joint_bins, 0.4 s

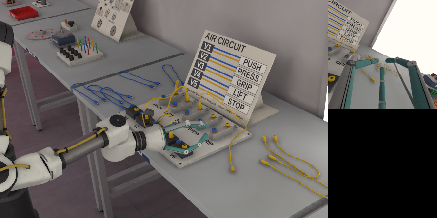R joints -37 39 22 120 151 22 -17, 500 -524 168, 95 -30 -12, -30 -95 0, 23, tips 0 -18 200, 15 9 199, -16 9 199. Torso joints 519. Base. Camera -322 -1390 902, 54 69 -48, 76 -64 -7

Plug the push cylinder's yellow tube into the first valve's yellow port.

118 168 137 94 121 61 186 33 128 128 128 128 128 128 128 128 128 128 128 128 128
